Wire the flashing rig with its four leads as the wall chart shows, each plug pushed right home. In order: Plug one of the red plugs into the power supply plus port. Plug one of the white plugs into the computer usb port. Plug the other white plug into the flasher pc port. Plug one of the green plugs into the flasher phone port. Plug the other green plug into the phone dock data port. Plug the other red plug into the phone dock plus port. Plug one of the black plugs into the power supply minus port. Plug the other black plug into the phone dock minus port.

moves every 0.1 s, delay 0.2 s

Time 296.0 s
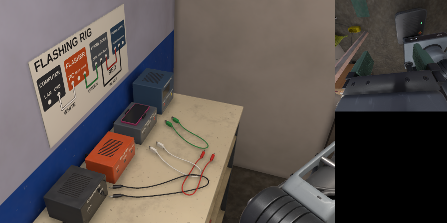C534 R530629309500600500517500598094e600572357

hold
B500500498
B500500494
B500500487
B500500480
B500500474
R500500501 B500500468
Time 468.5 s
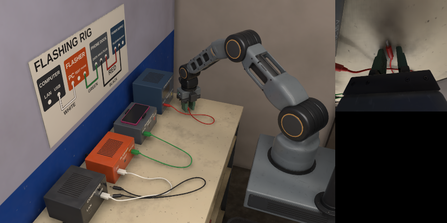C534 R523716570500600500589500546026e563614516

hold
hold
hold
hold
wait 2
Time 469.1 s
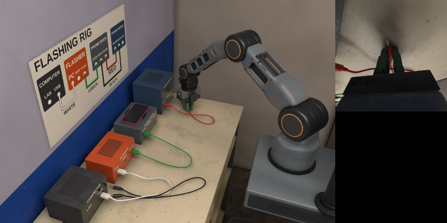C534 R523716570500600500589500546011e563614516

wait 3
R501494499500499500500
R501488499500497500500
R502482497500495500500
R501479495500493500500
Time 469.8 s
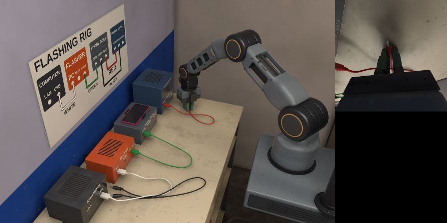C534 R524714569500600500588500547010e564612516

R499480491500490500500
R497484487500488500500
R495488483500486500500
R494490479500485500500
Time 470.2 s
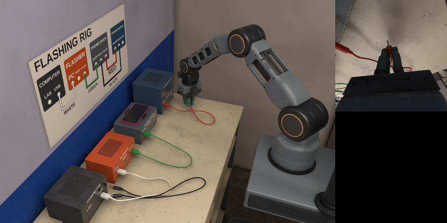C534 R524706567500600500582500558010e565606512

R492494476500484500500
R491497476500484500500
R489500474499484500500
R487502473499484500500
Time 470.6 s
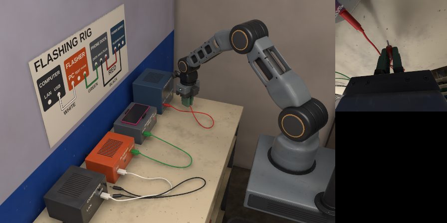C534 R521703558500600500567500574010e565601506

R484504472500484500500
R482504471500485500500
R480505472500489500500
R479506473500492500500
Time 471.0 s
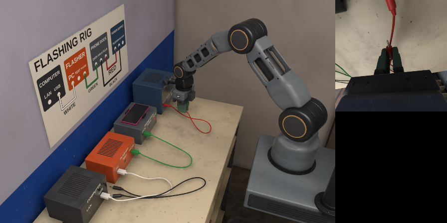C534 R514704545500600500545500589010e561599501

R477507474499494500500
R475507477499495500500
R476504488
R478502499
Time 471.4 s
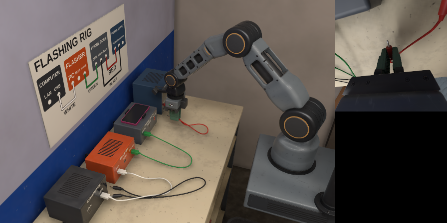C534 R504707534500600499536500593010e555601496

R484500505
R490500505
hold
hold
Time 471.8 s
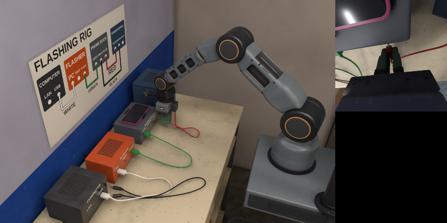C534 R497707534500600499536501593010e552605497

hold
R498499501501499501500
R497499501
R497500501
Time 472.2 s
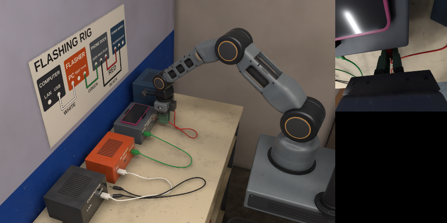C534 R496707535499600500535500594010e552605497

R497500501
R497500501
R497500501
hold
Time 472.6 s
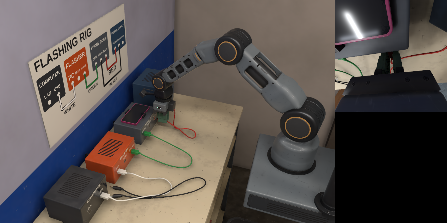C534 R495707535499600500535500594010e551606497

R498500501
R497500501
R496499501
hold
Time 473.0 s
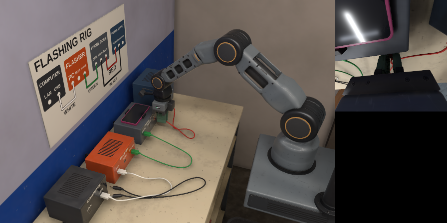C534 R494707535500600500535500594010e551607497

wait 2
R497499501
R496499501
R495499502
R495499502
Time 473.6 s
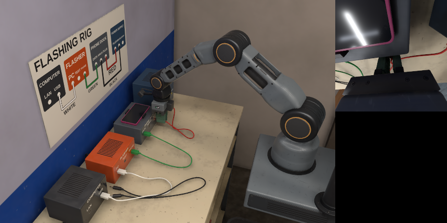C534 R493707536500600500535500594010e550608497

R495499502
R494499502
R494499502501500501500
R493499502
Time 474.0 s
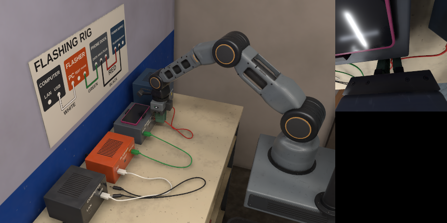C534 R492707536500600500535500594010e550609498

R493499503
R494499502
R495499502
hold
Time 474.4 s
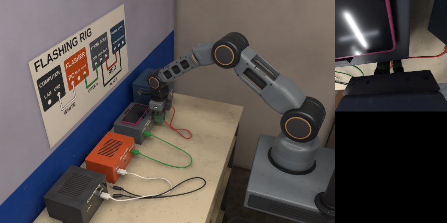C534 R491707536501600500535500594010e549609498

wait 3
R496499501
R497499501
R499499500
R500499500
hold
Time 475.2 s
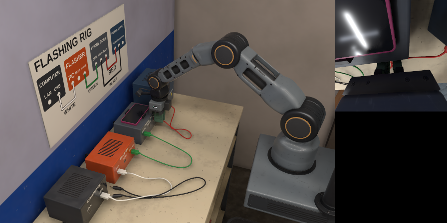C534 R491707536500600500535500594010e549609498

R501499499
hold
hold
R501498499500500500514
hold
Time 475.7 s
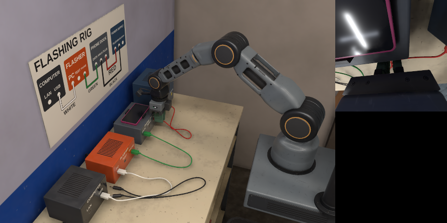C534 R491707536500600501535500594010e549609498

hold
hold
hold
hold
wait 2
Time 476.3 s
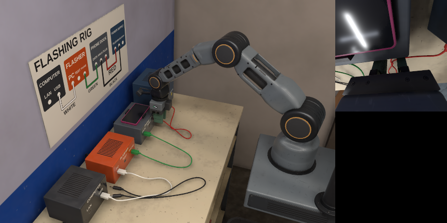C534 R492707536500600501535500594024e550608497

R502494500
R504488498
R506482494
R507482488500499501500
R504485473500497503500
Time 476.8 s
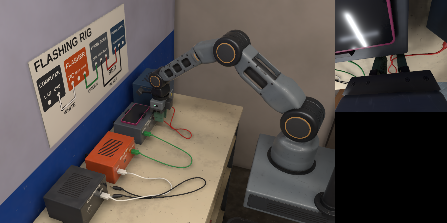C534 R493703536499600501535500594024e552605496

R501489458500495504500
R497493450501494505500
R494496450501493506494
R492499452500493506500
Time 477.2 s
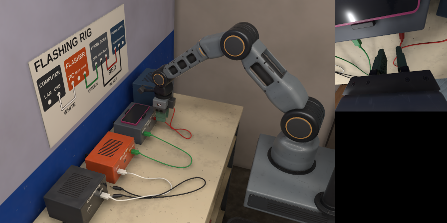C534 R494698522495600501530501595024e556595487

R490500454500493506500
R488500455500493506504
R486499456500493506500
R484499456500493506500
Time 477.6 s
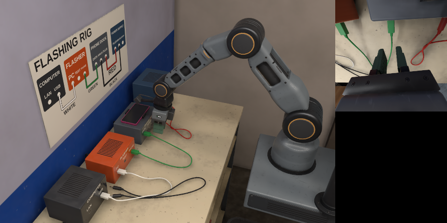C534 R490697502486599501520502598022e556591478

R483499456500493506500
R482500456500493506500
R481499456500493506500
R481499457500494506500
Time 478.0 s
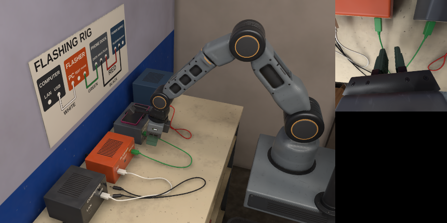C534 R483697483477597500510502599018e555591470

R481499458500494506500
R480499458500494506500
R479500457501494506500
R476502454501494505500
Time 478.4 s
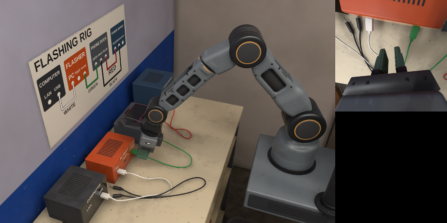C534 R473696463468595498499502600018e552592462

R474505453500495505500
R474510459500496504500
R478514469500497503500
R485520483500498502500
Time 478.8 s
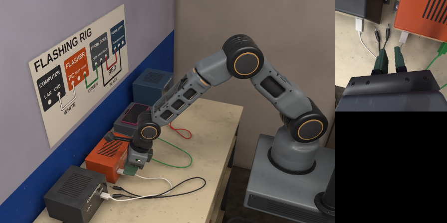C534 R464698446462593497493501600018e546598454

R492525494
R497523500
R499516501
R500508501
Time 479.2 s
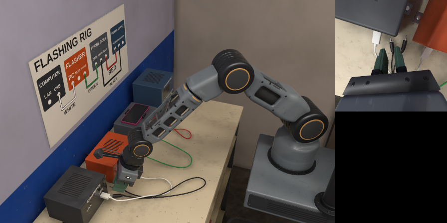C534 R458708439460592496490500600018e541606451

hold
hold
hold
R500501500
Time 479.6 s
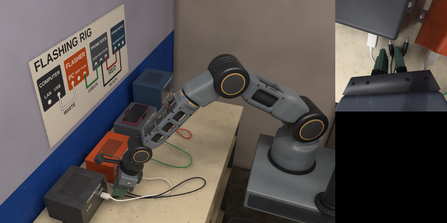C534 R458710440460592496490500600018e540607451

R500503500
R500505500
R500506500
R500507501
R500507501
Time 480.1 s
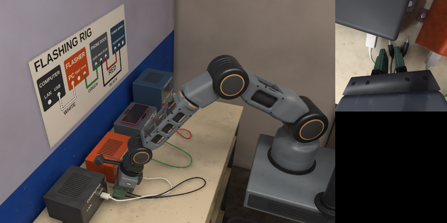C534 R458712440460592496490500600018e539608451

R500505501
R500503500
hold
hold
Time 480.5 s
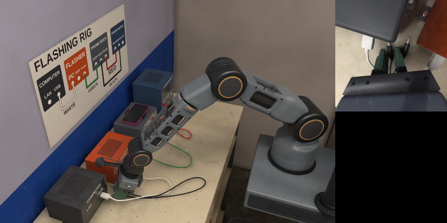C534 R458714440460592496490500600018e538610451

hold
hold
hold
R499500500500500500482
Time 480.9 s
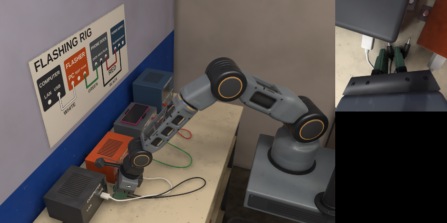C534 R458714440460592496490500600018e538610451

hold
hold
hold
hold
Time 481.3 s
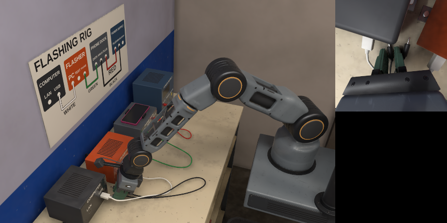C534 R458714440460592496490500600011e538610451

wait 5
R502495500
R504489500
R507482500
R511478502
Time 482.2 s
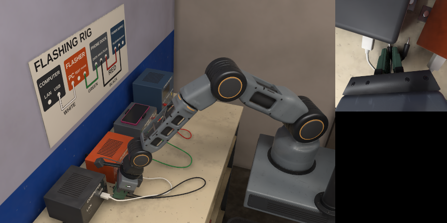C534 R458713440460592496490500600010e539608451

R517475508500504500500
R523477514500508500500
R526481520500512500500
R526486525500513500500
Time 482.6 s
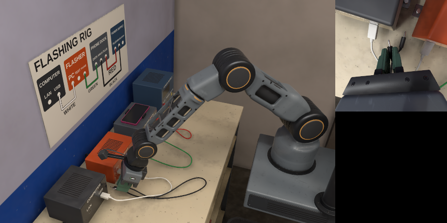C534 R466702443460591498496500600010e547599452

R523491527500513499500
R521495528500511499500
R519496530500510500500
R519497532500510500500
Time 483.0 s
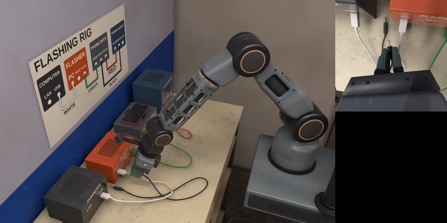C534 R474698452460592504512500599010e554591456

R518498534500510499500
R517499534500510499500
R516498535500509500500
R516498536501506500500
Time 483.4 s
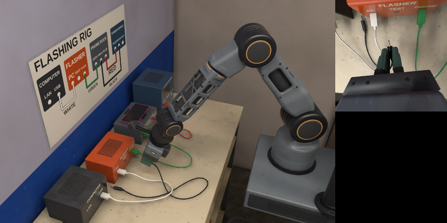C534 R483697466462592510526501597010e558587461

R515499536501504500500
R515500535500503500500
R515500535
R514499535
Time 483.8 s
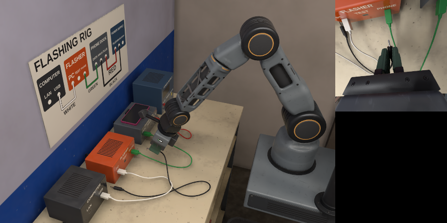C534 R490697482462592513535501594010e562585467

R514500534
R514500535
R513500535
R513501535
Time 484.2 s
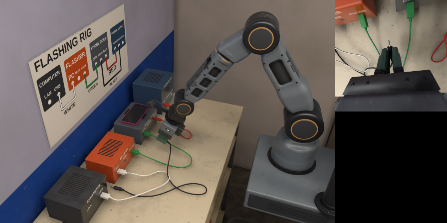C534 R496697497462592513535501594010e565584474

R513501535
R512501535
R512501535
R511502534
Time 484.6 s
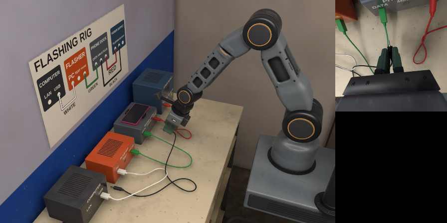C534 R501697510462592513535501594010e567585480

R510502531
R508502526
R506501519
R504501511
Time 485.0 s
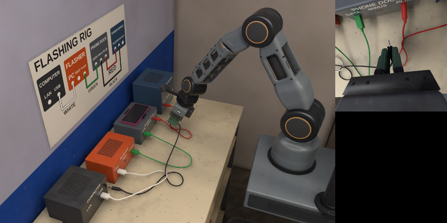C534 R506697523462592513535501594010e568586487

R501500505
hold
hold
hold
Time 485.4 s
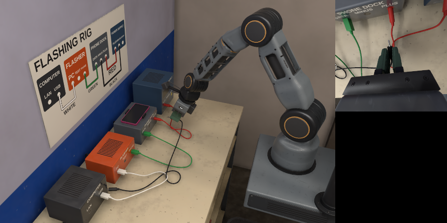C534 R507698527462592513535501594010e569587488

hold
hold
hold
R502500504
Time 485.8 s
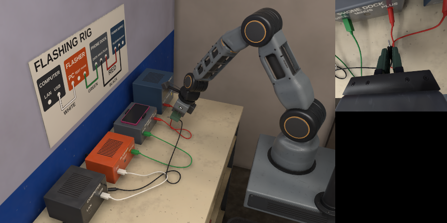C534 R507698527462592513535501594010e569587488

R505500508
R508500515
R510500521
R512501525
R513502527
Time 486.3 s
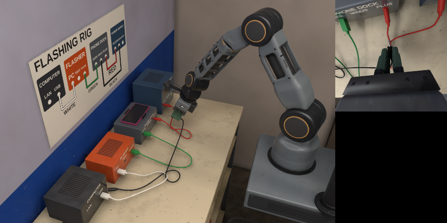C534 R510698533462592513535501594010e570587491

R512502528
R510502528
R509502529
R508503528
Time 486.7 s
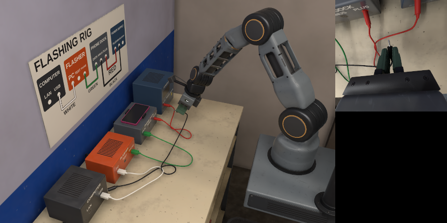C534 R514698543462592513535501594010e572589497

R506503528
R505505528
R505508529
R505510529
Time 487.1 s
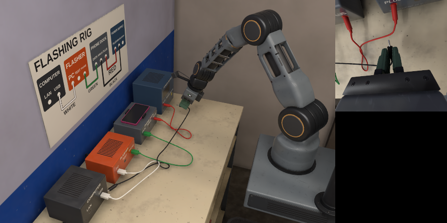C534 R518700557462592513535501594010e572593503

R504511526
R503510521
R502507514
R501504509
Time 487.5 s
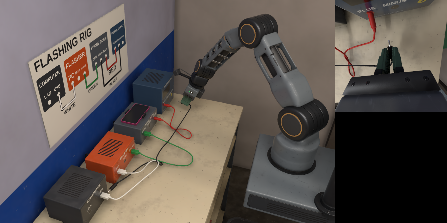C534 R520704567462592513535501594010e572600510

hold
hold
hold
hold
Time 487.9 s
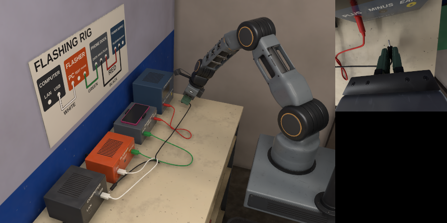C534 R520706570462592513535501594010e572601512

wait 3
R502497500
R504492500
R507486501
R509480502
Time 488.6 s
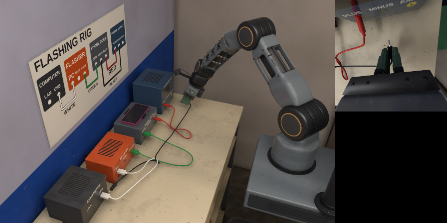C534 R521704570462592513535501594010e573600511

R512476502
R514474501
R514473501
R513472501
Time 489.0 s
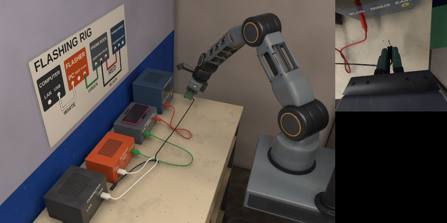C534 R525696570462592514535501594010e577594508

R514473501
R514473502
R514473502
R513473501
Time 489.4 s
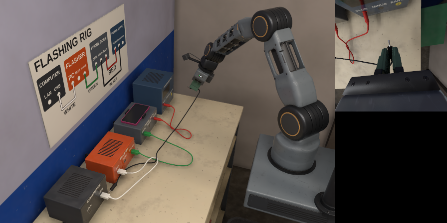C534 R531684571462592513535501594010e583588503

R513473500
R513473501
R514473501
R513474501
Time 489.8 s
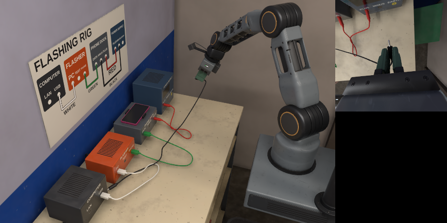C534 R536673571462592514535501594010e587584498

R512476501
R510479501
R507486501
R504492501
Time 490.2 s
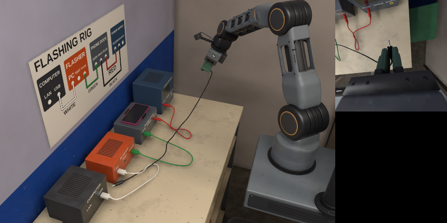C534 R542661571462592513535501594010e591581493

hold
R500498500
hold
hold
